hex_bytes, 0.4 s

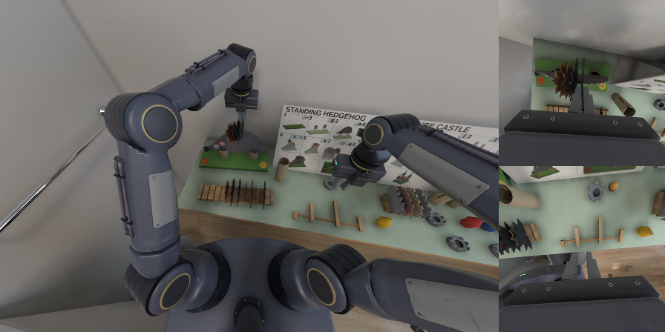R 282 457 249, 0 100 0, 98 0 -19, 16. L -27 425 531, -1 99 14, 100 3 -9, 2. Base. Head 0 54. Camera 682, 0 81 58, 100 0 0

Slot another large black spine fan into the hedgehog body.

800800800800800800D9E7F97FE854800800800FF9800800800800800
